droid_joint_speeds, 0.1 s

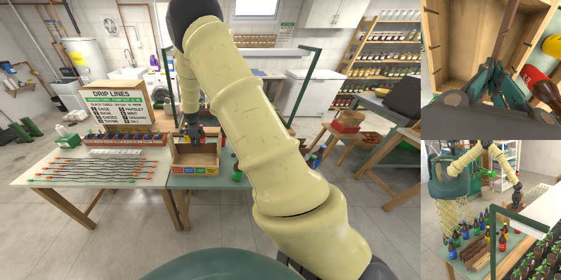R joints 132 -6 -8 96 11 -38 107, 787 -257 929, -2 -5 -100, 88 -47 1, 2. Torso joints 654. Base. Camera 128 -38 1515, 70 -34 -62, -44 -90 0

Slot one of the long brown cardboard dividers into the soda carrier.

[-0.01, 0.16, 0.07, 0.05, 0.04, 0.15, -0.11, 1.00, 0.000, 0.000, 0.000, 0.00]
